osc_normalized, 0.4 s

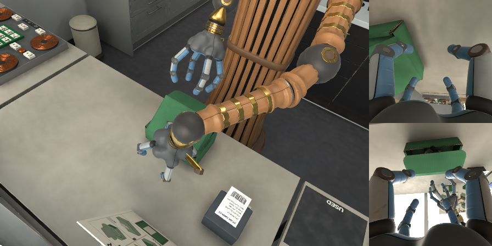R 609 -23 260, 48 1 -88, 66 65 37, 108, tips 0 -64 179, 63 0 179, 0 63 179, -64 0 179. L 826 24 109, -14 -33 -94, 78 54 -30, 120, tips 0 70 179, 70 0 179, 0 -70 179, -70 0 179. Base. Camera 1215 288 871, -56 -29 -78, -56 82 10

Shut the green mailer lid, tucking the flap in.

[-0.296, 0.294, -0.053, -0.082, -0.219, -0.021, 0.06, 0.000, 0.033, -0.001, -0.033, 0.000, -0.002, 0.000, -0.032, -0.001, 0.032, 0.000, -0.001, 0.002, 0.006, -0.002, 0.000, 0.000, 0.000, -0.23, 0.000, 0.000, 0.000, 0.000, 0.000, 0.000, 0.000, 0.000, 0.000, 0.000, 0.000, 0.000, 0.000, 0.000, 0.000]
